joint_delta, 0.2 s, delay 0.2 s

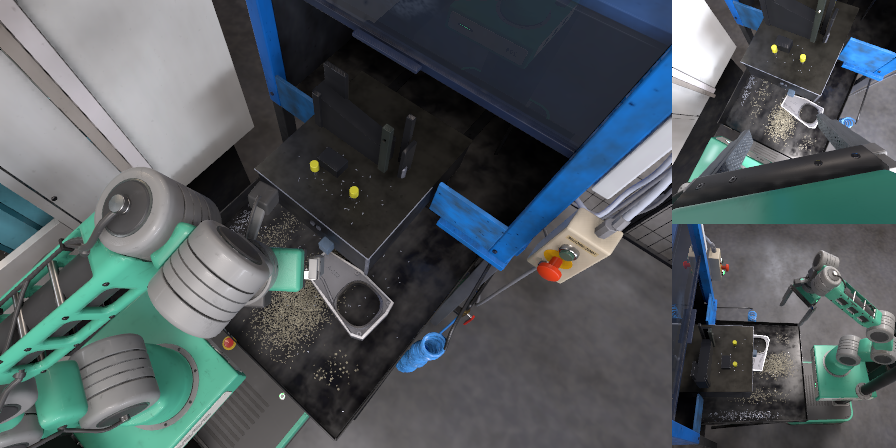R joints 21 -45 66 51 74 109 51, 362 -108 497, 31 21 -93, 61 -79 2, 110. Torso joints 414. Camera 283 -311 1059, 29 29 -91, 66 -75 -3

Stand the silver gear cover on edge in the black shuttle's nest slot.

R503500498496482503516500 T479
